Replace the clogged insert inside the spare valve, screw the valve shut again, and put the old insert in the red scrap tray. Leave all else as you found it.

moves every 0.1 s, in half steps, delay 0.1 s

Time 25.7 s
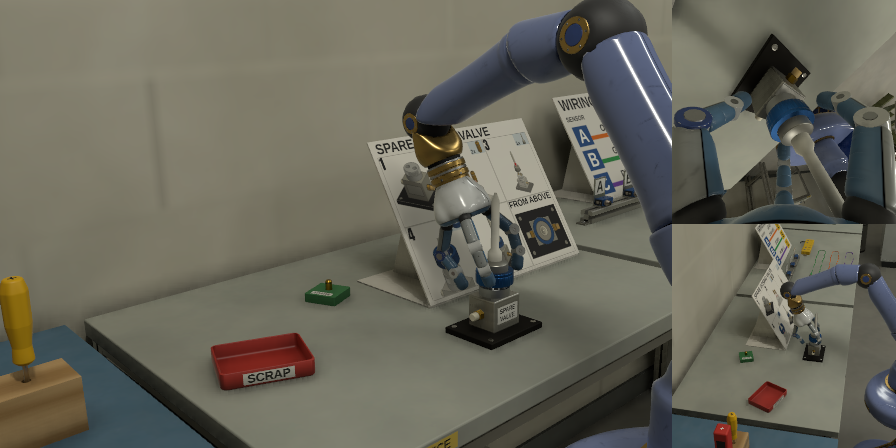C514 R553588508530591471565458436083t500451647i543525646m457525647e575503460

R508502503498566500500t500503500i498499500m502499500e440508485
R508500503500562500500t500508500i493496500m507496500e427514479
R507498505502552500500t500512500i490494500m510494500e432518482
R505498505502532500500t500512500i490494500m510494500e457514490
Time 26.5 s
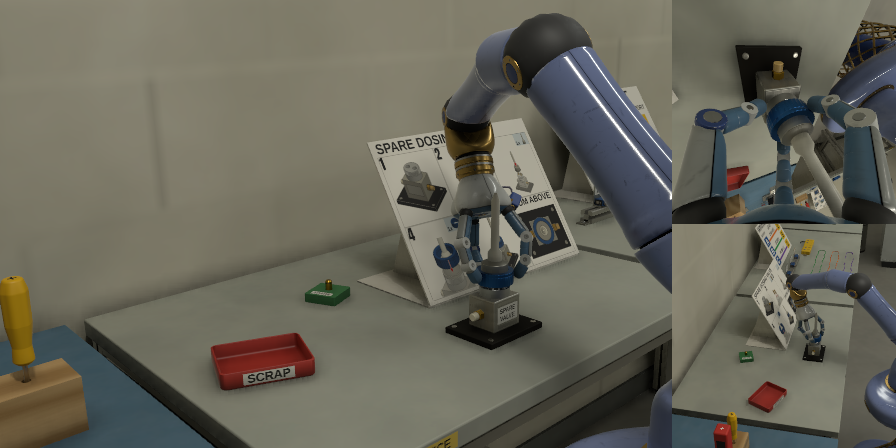C514 R555588508509591459520458412054t500471647i534519647m468518648e559508457

Rt500504497i485491496m514492495
Rt500509494i478487492m522487491
R500500500500484500500i478488492m523488491
R496500501500462500500
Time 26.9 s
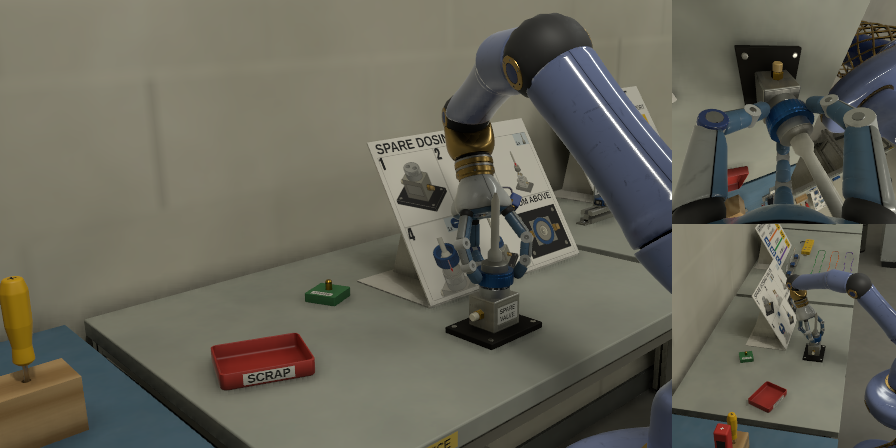C514 R555588508510591459521458412050t500474645i532517646m468517647e559508457

R492498499500432500500
R489498494502404500500
R488500490502388500500
R490500488502382500500i480490493m524491492
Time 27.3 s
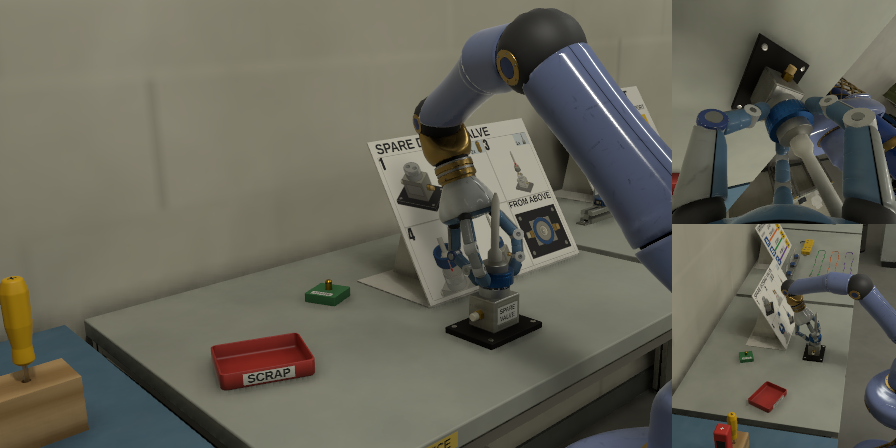C514 R554588507530591470565458436049t500474645i531517646m468516646e556506453

R492498486500384500500
R495498485500384502500
R499498484500384502500
R503498482500382500500
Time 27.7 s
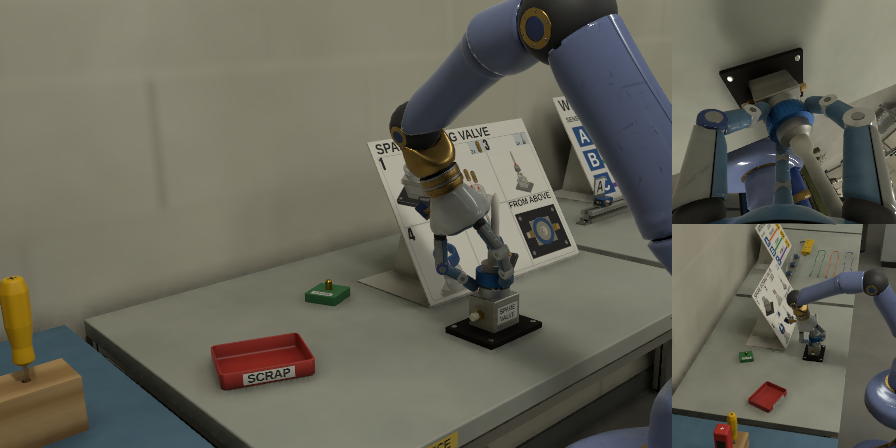C514 R553588506542591503590458507049t500474645i532516646m468516646e559497440

R505500483500382500500
R509500483500382502500i478493493m522492492
R511498486500382502500
R514498488498384502500
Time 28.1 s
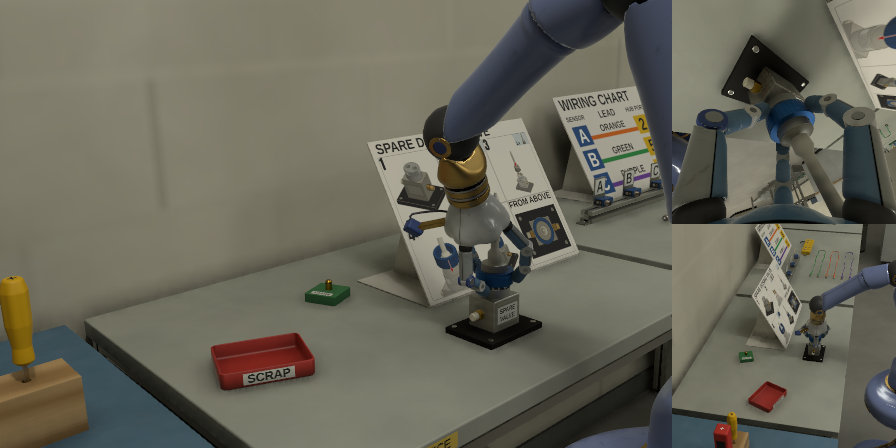C514 R554588504525590535553457573049t500474644i532516646m469516646e573488426

R514500490498396500500
R513500494500412500500t500508497
R511498496500422500500i477491492
R511498498498426500500m523490492
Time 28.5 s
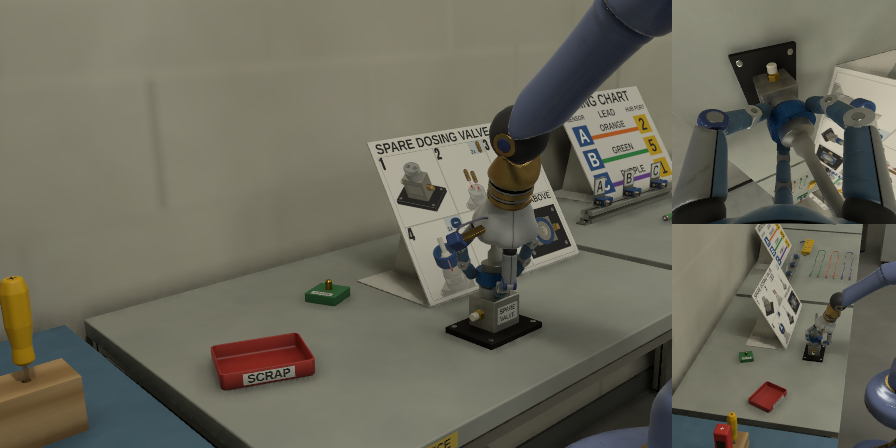C514 R555588503499590543498457590049t500475644i532517646m469517646e587485417

R511498498498430500500
R510498500500432502500t500506498
R510498502500428502500
R509498504500420500500
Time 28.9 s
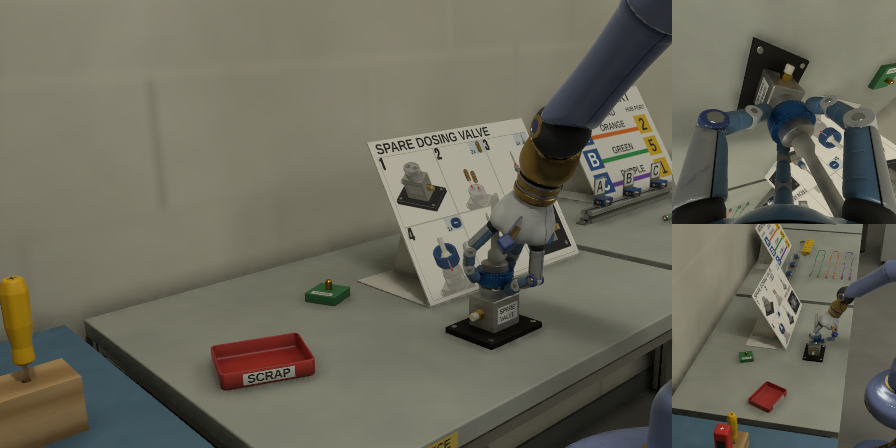C514 R557588504476591535448458574049t500476644i531518646m468517646e590485417

R509498506500414500500
R508498510500404502500i478491492
R506498513500392502500m524491492
R503498515500386502500
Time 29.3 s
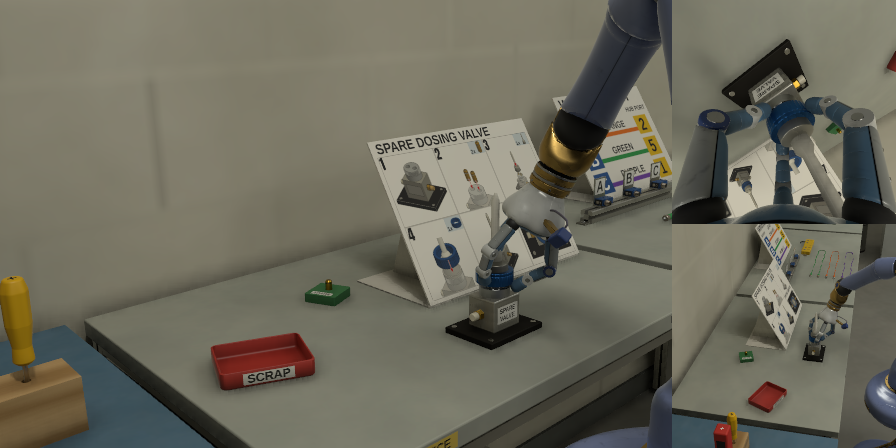C514 R558588505461591516416458534049t500475644i531517646m468517646e585486426

R501498516500384502500t500507497m525492491
R497498516500384502500
R494498513500384502500i478493492
R492498513500384502500
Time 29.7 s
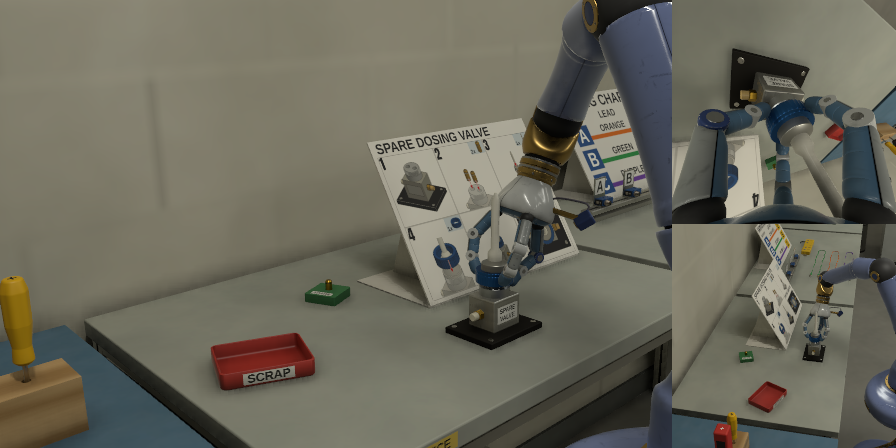C514 R558588507465591477424458451048t500475645i531516646m468516646e577494446

R490498510502384502500
R489496506502400502500
R489496504500418500500m524493492
R491498503500428500500e493514515
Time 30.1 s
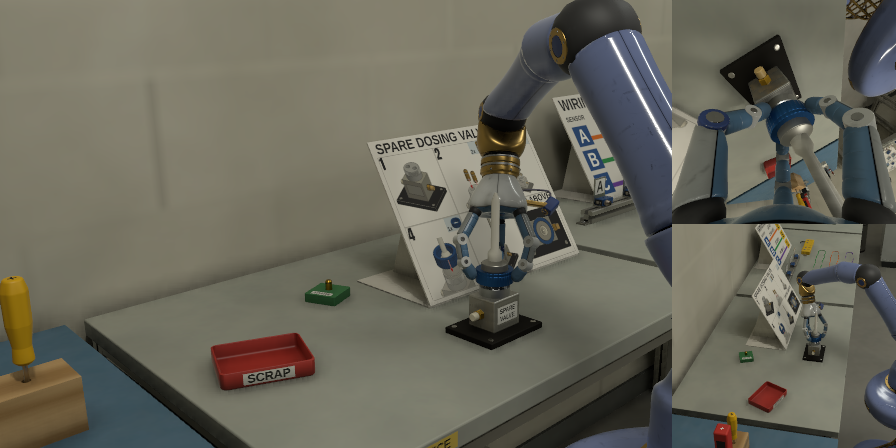C514 R556588508491590458482457411048t500475644i531517646m468516646e572503458

R492498501500434500500m525493491e527506519
R492498499500438500500m525493492e555504524
R492498501502448502500t500506498e559508525
R496498501502472502500m525494492e534506514
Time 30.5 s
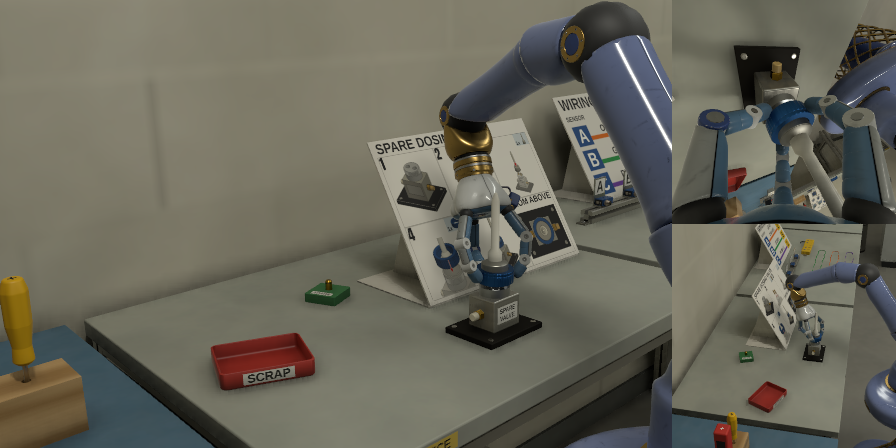C514 R555588508512590459525457413048t500476644i531517646m468516646e577505462

R498498502t500505498i478493492
hold
Ri477493492
Rt500503499i485495496m516494496
Rt500501500i496499499m504499499
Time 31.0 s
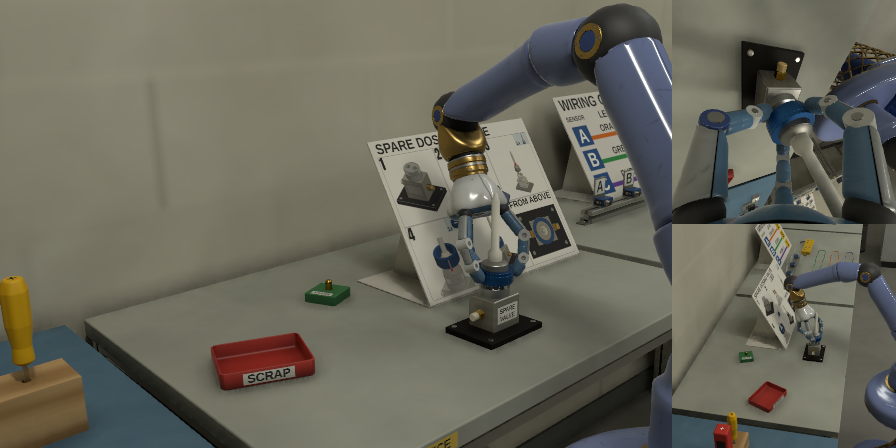C514 R555588508515591460532458415047t500476644i531517646m468517646e581506464

Rt500499500i501500500m499500500
Rt500498500i501501500m499501500
Rt500498500i501501500m499501500
Rt500497500i502501500m499501500
Rt500490501i506504500m495504500
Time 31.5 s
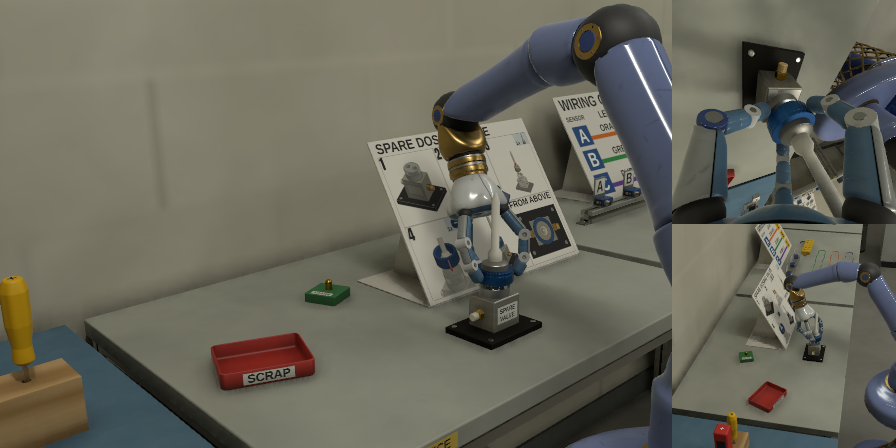C514 R555588508515591460532458415053t500474644i533518646m465518647e581506464

Rt500484502i509506500m492506500
Rt500485502i507505500m494505500
Rt500490501i502502500m498502500
Rm502500500
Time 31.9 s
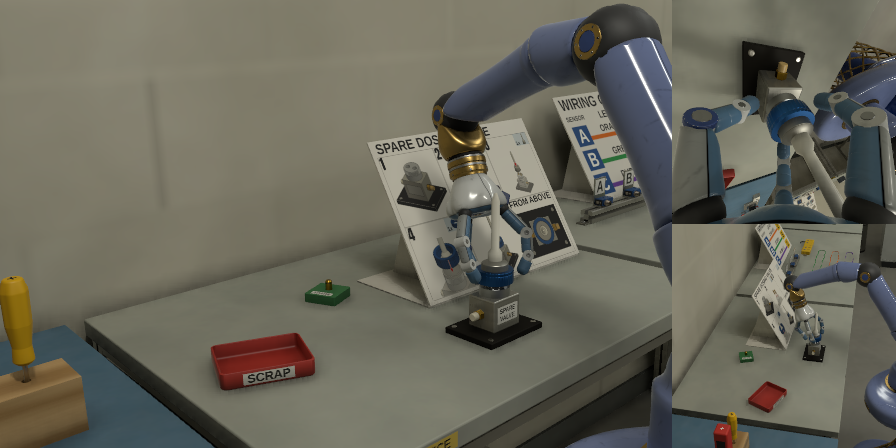C514 R554588508515591460532458415074t500458646i541523646m459523647e581506464

Rt500498500m502499500
R500492500500504500500
R502476500500520500500
R506458499500536500500t500499500
R510442500500552498500
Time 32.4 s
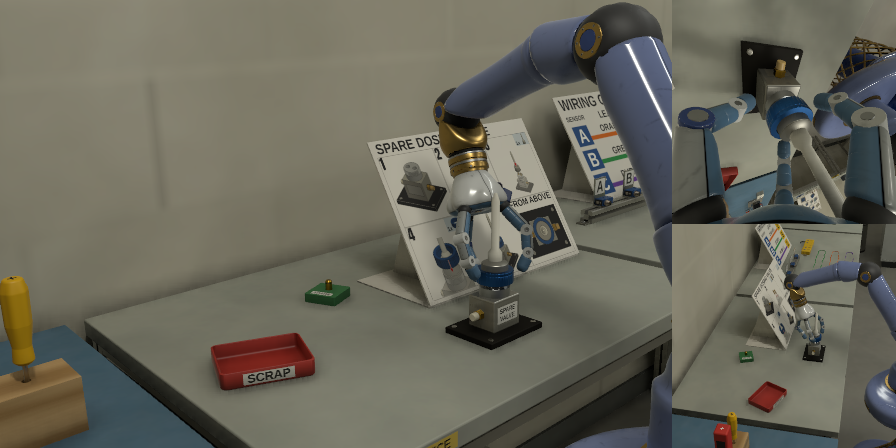C514 R554585508512591460526458413074t500456646i540523646m461523647e581505463

R508440499505564497500t500503500i497498500m504498500
R505456495513568494500t500503500i496498500m504498499
R503478492520568489500t500501500i499500500m501500500
R502494490527568485500t500504500i496498500m504498500
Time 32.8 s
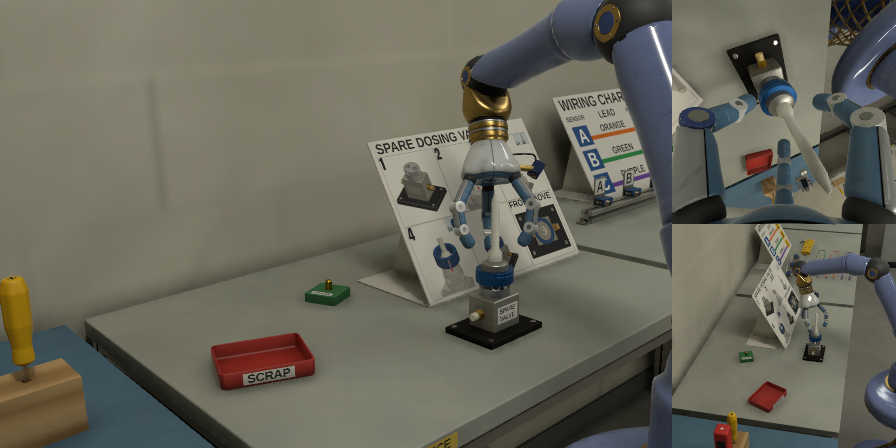C514 R556574508496593463485463408070t500457646i538522646m463521647e585499456

R500502488531568483500t500509500i493496500m507496500
R498504487532568481500t500512500i490494500m510494500
R500504490529562483500t500512500i490494500m510494500
R499504492523548486500t500504500m506496500
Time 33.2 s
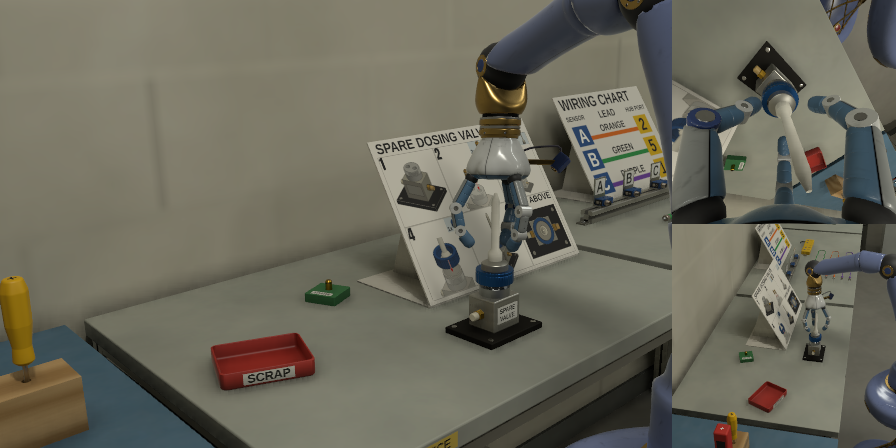C514 R556574506495599487437486423056t500465646i532519646m469518647e585491441

R499502494516534491500t500505499i494496498m506496498
R498500498509518496500t500502500i498499500m502499500
Ri498499500m503499500
Rt500507498i491495497m509495497
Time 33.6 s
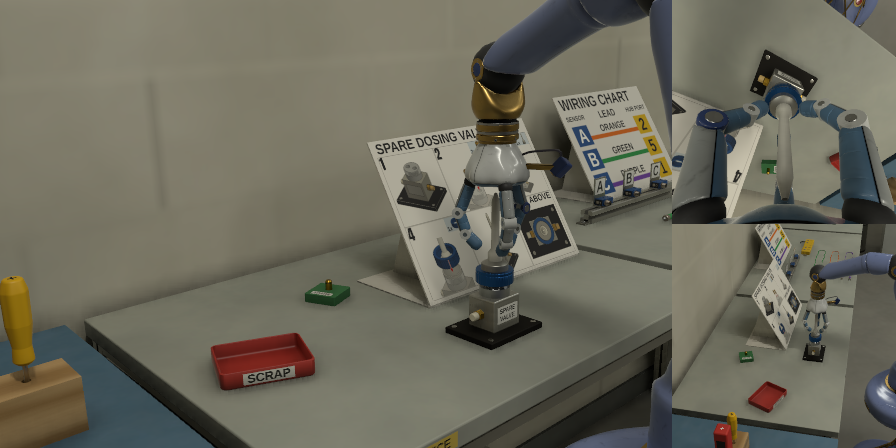C514 R555575506500600500419500442039t500472646i524514645m476513646e585488433

Rt500502501i499499501m501499501
Rt500502500i498499500m502498500
R497500504t500500501i502501502m499501502
R497500506t500504500i497498501m503498501
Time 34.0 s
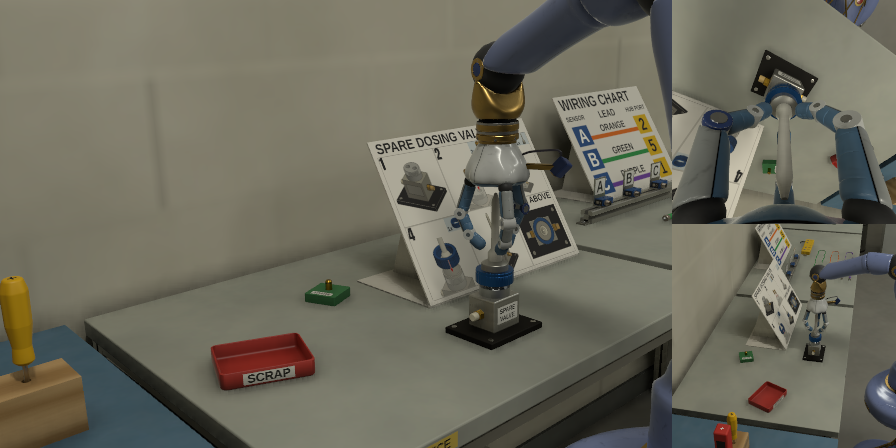C514 R556575506500600500418500442032t500475646i521512646m480512646e585488433

hold
Rt500504500i496498500m504498500
Rt500504500i495497500m505497500
Rt500504500i495497500m505497500
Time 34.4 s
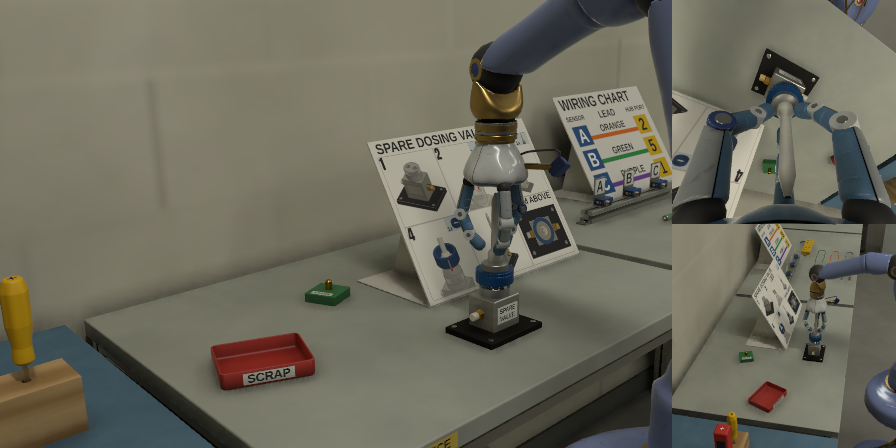C514 R555575506500600500419500442026t500479646i519511647m482510647e584488434

Rt500504500m505497500
Rt500504501i495497500m505497500
Rt500504501i495497500m505497500
Rt500505500i495497500m505497500
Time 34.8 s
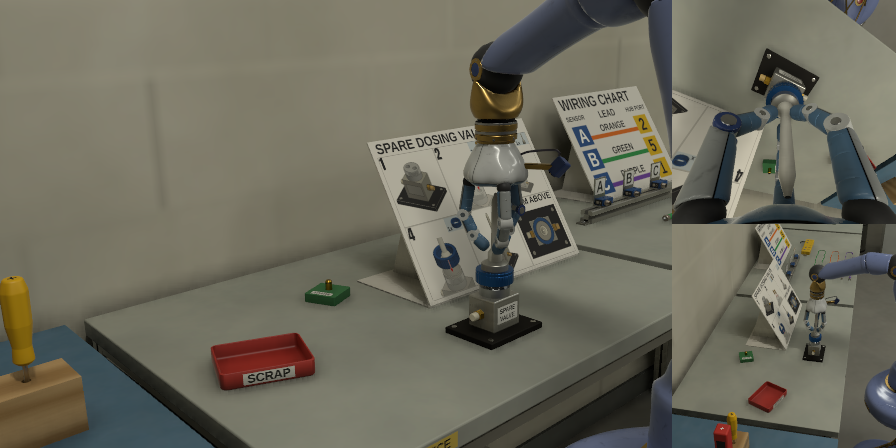C514 R555575506500600500419500442016t500483646i514508647m487507647e584488434

Rt500506499i499499499m505497499
Rm501500499
Rt500507496i490494494m510495494
Rt500512493i482490489m517490489
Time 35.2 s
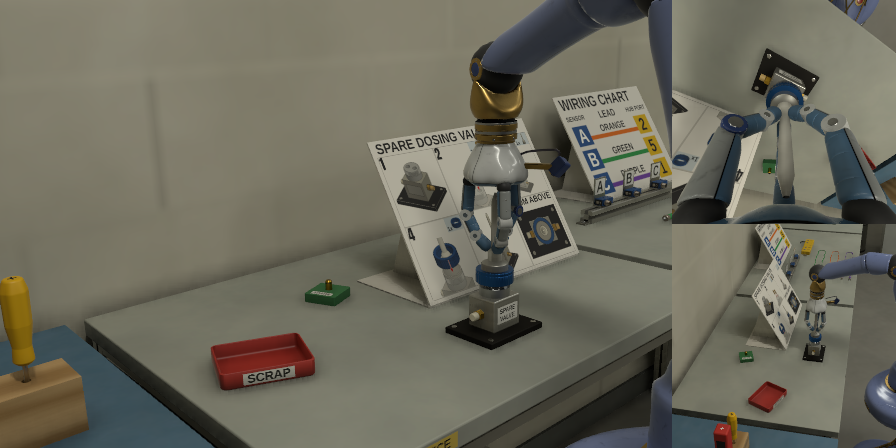C514 R555575506500600500419500442009t500488647i513507647m490506648e584488434

Ri481490489
R500498500i483491490
R500494500m517491489
R500490500t500512494i483490490
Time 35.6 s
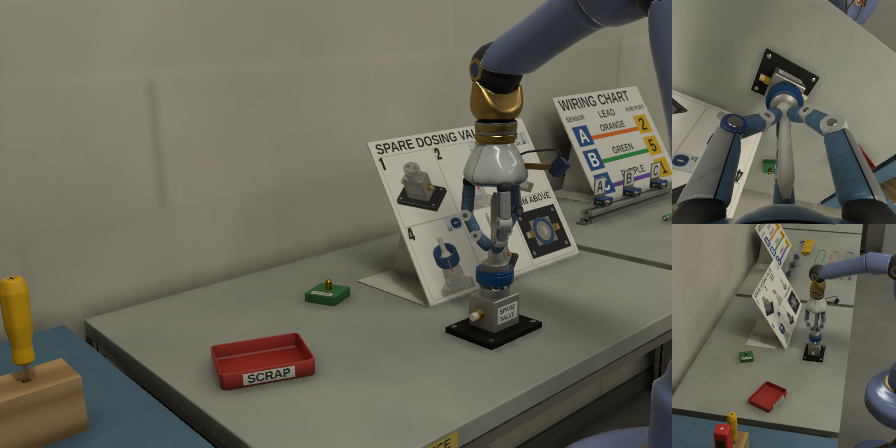C514 R555575506500600500419500442007t500489646i511506646m491505647e584488434

R500486500i482490490m518491489
R500484500t500512493i482490489m518491488
R500488500t500513493m519490488
Ri481489488
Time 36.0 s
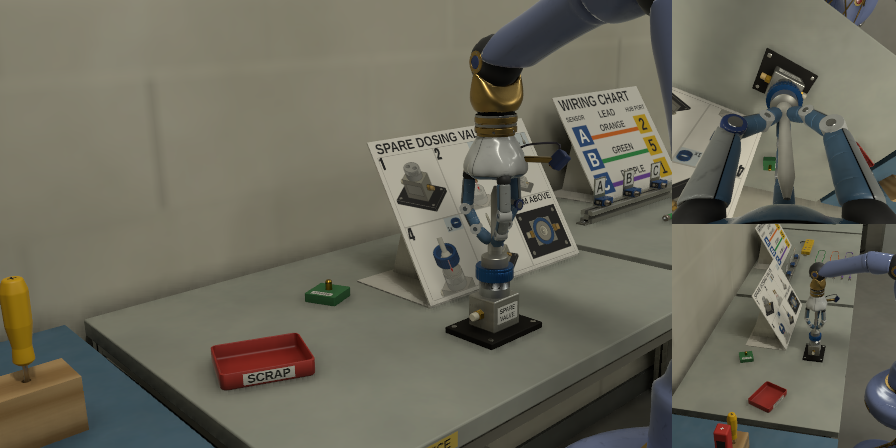C514 R555572506500600500419500442006t500489646i511506647m491505647e585488433

Rt500514492i479488486m521489486
Rt500516491i477487485m523488484
R500492500
R500476500
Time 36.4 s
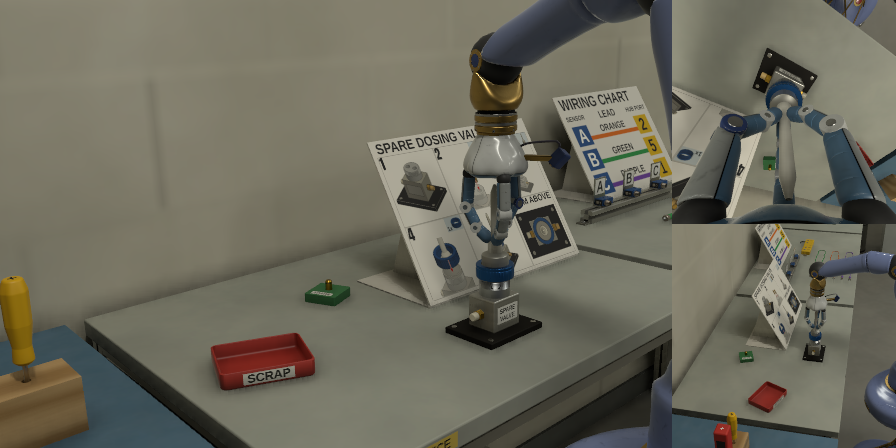C514 R555572506500600500419500442006t500489646i511506647m491505647e585488433

R510464500m523489484
R536468500
R563480501
R581494500
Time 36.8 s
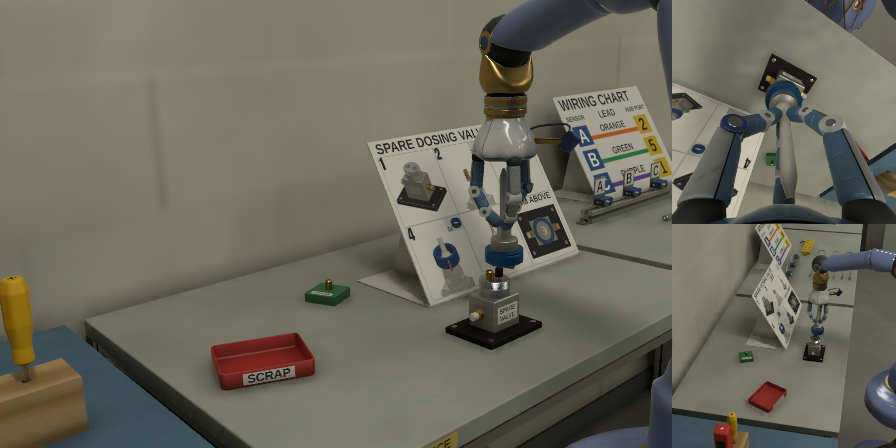C514 R560565506500600500419500442006t500489646i511506647m491505647e586487431

R587506499
R587518499
R577530500
R557548500
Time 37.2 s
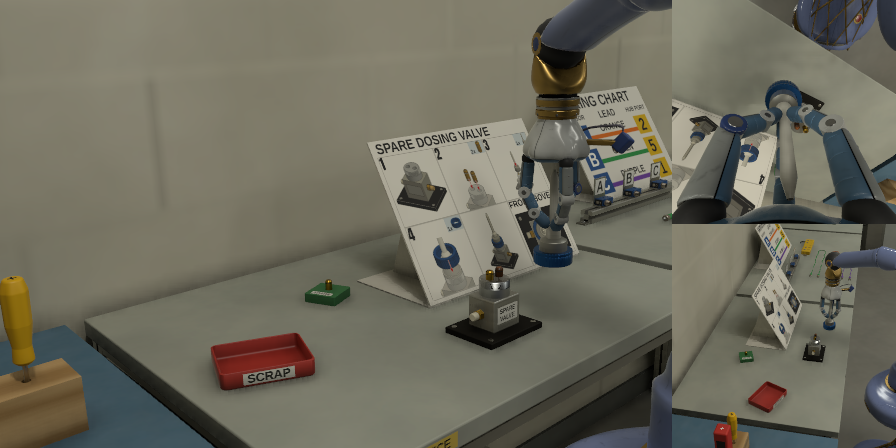C514 R579568506499600500419500442006t500489646i511506647m491505647e589486428

R535562500
R516570499
R511572498
R506566499
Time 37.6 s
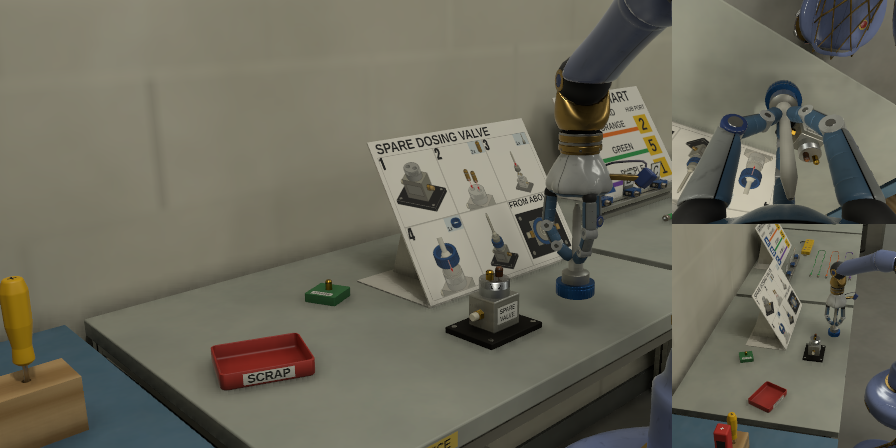C514 R586582506500600500419500442006t500489646i510506647m491505647e591487431

R504554501
R502540498
R502526498
R500518500
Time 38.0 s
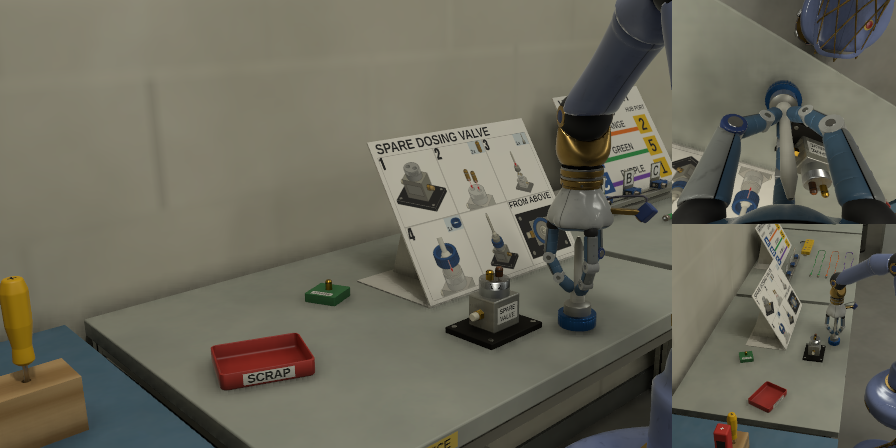C514 R587593506500600500419500442006t500489646i510506647m491505647e590489436

R500516500t500510495i484492491m516493491
R500510500t500502499i496498498m504498498
Rt500499500i501500500m499500500
Rt500499500i501501500m499501500
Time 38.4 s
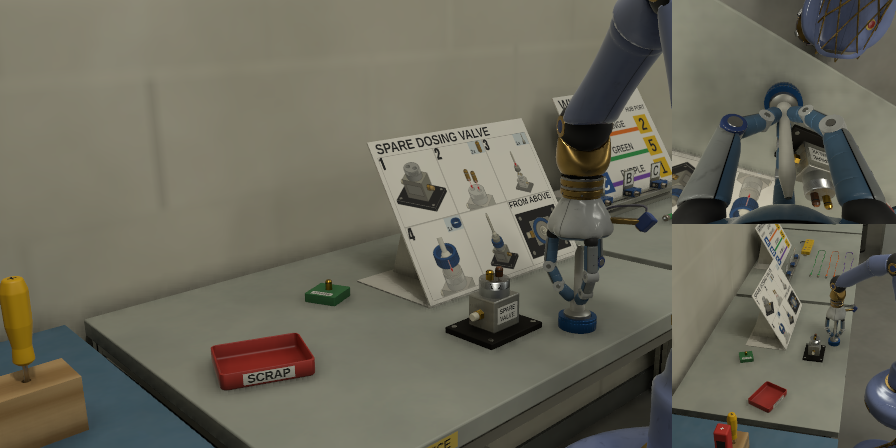C514 R587596506500600500419500442007t500489646i511506647m491505647e590489438

Rt500498500i501501500m499501500
Rt500498499i502501499m498501499
Rt500493499i506503499m493504499
Rt500488500i510506500m489507500
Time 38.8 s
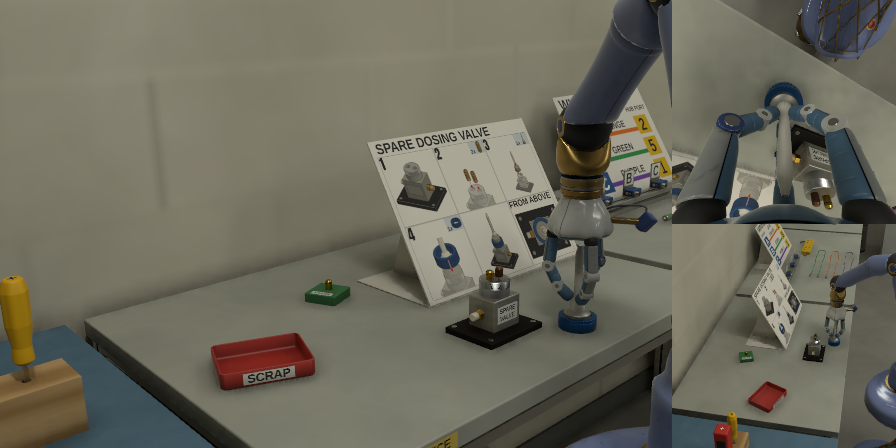C514 R587596506500600500419500442012t500485646i513507647m489506647e590489438

Rt500488500i511506500m488508500
hold
Rt500496500m495503500
hold
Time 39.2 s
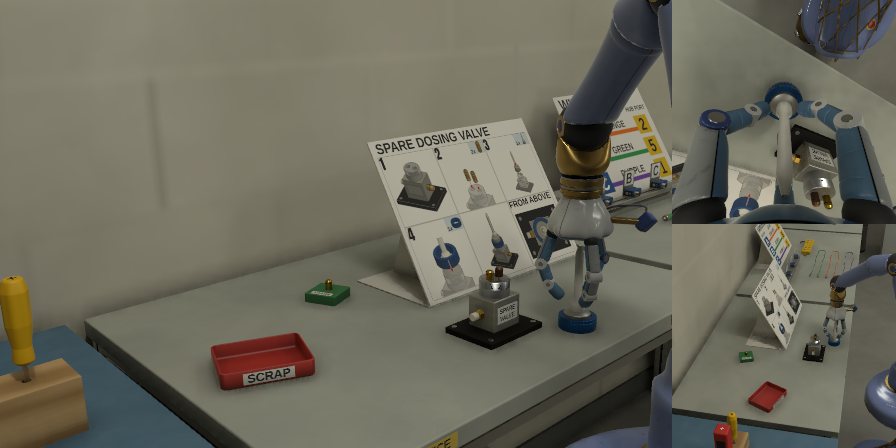C514 R587596506500600500419500442038t500473646i523513647m477513646e590489438

hold
hold
R500480500
R500460500
R500438498
